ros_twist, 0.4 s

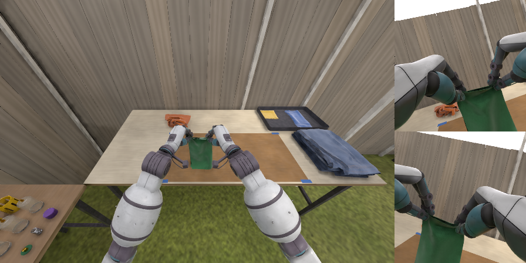R 614 -64 1068, 61 39 -69, 74 0 67, 0, tips 17 48 154, 30 62 155, 6 66 154. L 615 42 1068, 62 -39 -68, -74 0 -67, 0, tips 19 -52 154, 30 -66 156, 6 -65 155. Base. Head 0 42. Camera 120 0 1549, 74 0 -67, 0 -100 0

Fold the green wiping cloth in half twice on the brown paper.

right_twist: {linear: {x: 0.089, y: 0.000, z: -0.053}, angular: {x: 0.00, y: 0.01, z: 0.00}}
right_gripper: {position: 0.000}
right_thumb: {thumb_x: 0.000, thumb_y: 0.000, thumb_z: 0.000}
right_index: {index_x: 0.000, index_y: 0.000, index_z: 0.000}
right_middle: {middle_x: 0.000, middle_y: 0.000, middle_z: 0.000}
left_twist: {linear: {x: 0.089, y: 0.002, z: -0.054}, angular: {x: 0.00, y: 0.03, z: 0.00}}
left_gripper: {position: 0.000}
left_thumb: {thumb_x: 0.000, thumb_y: 0.000, thumb_z: 0.000}
left_index: {index_x: 0.000, index_y: 0.000, index_z: 0.000}
left_middle: {middle_x: 0.000, middle_y: 0.000, middle_z: 0.000}
cmd_vel: {linear: {x: 0.000, y: 0.000}, angular: {z: 0.000}}
head: {pan: 0.00, tilt: 0.00}
